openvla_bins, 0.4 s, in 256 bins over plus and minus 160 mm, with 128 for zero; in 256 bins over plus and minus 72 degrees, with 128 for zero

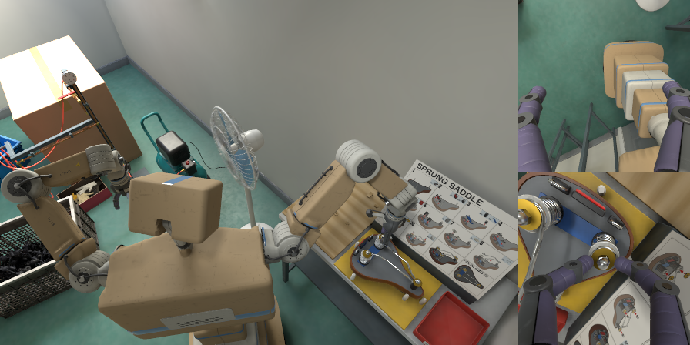R 461 233 1146, 6 63 77, 32 -74 58, 23, tips 0 -20 146, 0 20 146. L -456 118 1158, 6 63 77, 99 -14 3, 126, tips 0 75 146, 0 -74 147. Base. Camera 1203, -7 -63 -77

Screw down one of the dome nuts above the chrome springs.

127 128 128 123 75 63 46 128 128 128 128 128 128 128 128 128 128 128 128 255 128 128 128 128 128 128 128 128 128
